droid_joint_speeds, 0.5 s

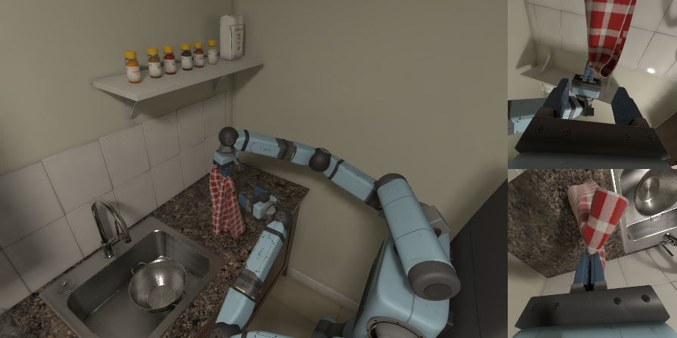R joints 101 10 -80 51 -93 102 -126, 772 -90 1288, 10 0 -99, 20 98 2, 3. L joints 65 13 -64 111 -11 -75 63, 621 -47 1267, 96 -26 0, 26 96 0, 70. Torso joints 350. Camera 200 655 1921, 42 -72 -54, -84 -53 6

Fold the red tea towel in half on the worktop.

[0.00, 0.00, 0.00, 0.00, 0.00, 0.00, 0.00, 0.95, 0.12, 0.20, -0.11, -0.03, 0.13, 0.37, -0.24, 0.30, 0.002]
